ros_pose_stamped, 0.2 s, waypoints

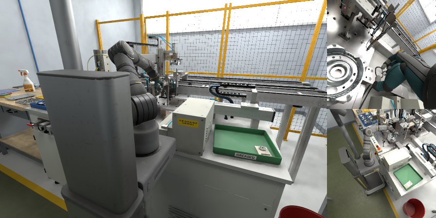R 570 177 212, 0 -1 -100, 96 -27 0, 14, tips 14 21 90, 14 57 92, 5 37 57. Base. Camera -389 -298 470, 85 40 -34, 42 -91 0
pose: {position: {x: 0.5700, y: 0.1769, z: 0.2115}, orientation: {x: 0.798, y: 0.603, z: -0.004, w: 0.002}}
gripper: {position: 0.0136}
thumb: {thumb_x: 0.0143, thumb_y: 0.0208, thumb_z: 0.0903}
index: {index_x: 0.0142, index_y: 0.0570, index_z: 0.0919}
middle: {middle_x: 0.0052, middle_y: 0.0371, middle_z: 0.0566}
base: {forward: 0.0000, left: 0.0000, turn_left: 0.000}

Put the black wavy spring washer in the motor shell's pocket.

pose: {position: {x: 0.5620, y: 0.2351, z: 0.1991}, orientation: {x: 0.754, y: 0.657, z: 0.001, w: 0.000}}
gripper: {position: 0.0107}
thumb: {thumb_x: 0.0141, thumb_y: 0.0218, thumb_z: 0.0896}
index: {index_x: 0.0144, index_y: 0.0538, index_z: 0.0907}
middle: {middle_x: 0.0053, middle_y: 0.0371, middle_z: 0.0567}
base: {forward: 0.0002, left: -0.0001, turn_left: 0.000}
